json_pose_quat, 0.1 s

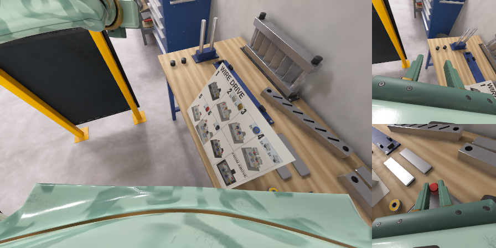R 122 -484 105, 78 -24 -58, -29 -96 1, 19. L 564 179 430, 82 0 -57, 0 -100 0, 46. Base. Camera 102 1 660, 50 2 -87, 3 -100 0
{"right": {"position": [0.122, -0.484, 0.105], "rotation": [0.070, 0.879, -0.130, 0.454], "gripper": 0.019}, "left": {"position": [0.564, 0.179, 0.430], "rotation": [0.002, -0.886, 0.000, -0.463], "gripper": 0.046}, "base": [0.000, 0.000, 0.000]}

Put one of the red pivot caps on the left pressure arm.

{"right": {"position": [0.121, -0.484, 0.108], "gripper": 0.034}, "left": {"position": [0.564, 0.180, 0.430]}}
